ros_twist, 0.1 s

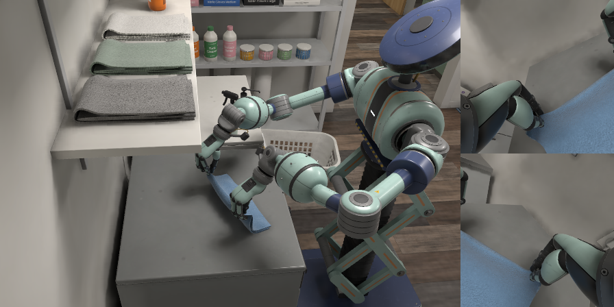R 665 -6 98, 0 0 -100, 92 40 0, 0, tips 15 36 125, 21 50 125, 3 48 125, -12 47 122. L 573 189 91, -1 0 -100, -91 -41 1, 1, tips 14 -37 125, 21 -54 126, 4 -53 127, -13 -47 122. Camera 721 1072 1036, -9 -78 -62, -99 10 2

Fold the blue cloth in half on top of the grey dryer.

right_twist: {linear: {x: 0.016, y: 0.011, z: -0.021}, angular: {x: 0.00, y: 0.00, z: 0.00}}
right_gripper: {position: 0.000}
right_thumb: {thumb_x: 0.000, thumb_y: 0.000, thumb_z: 0.000}
right_index: {index_x: 0.000, index_y: 0.000, index_z: 0.000}
right_middle: {middle_x: 0.000, middle_y: 0.000, middle_z: 0.000}
right_ring: {ring_x: 0.000, ring_y: 0.000, ring_z: 0.000}
left_twist: {linear: {x: 0.018, y: 0.012, z: -0.018}, angular: {x: 0.00, y: 0.00, z: 0.00}}
left_gripper: {position: 0.000}
left_thumb: {thumb_x: 0.000, thumb_y: 0.000, thumb_z: 0.000}
left_index: {index_x: 0.000, index_y: 0.000, index_z: 0.000}
left_middle: {middle_x: 0.000, middle_y: 0.000, middle_z: 0.000}
left_ring: {ring_x: 0.000, ring_y: 0.000, ring_z: 0.000}
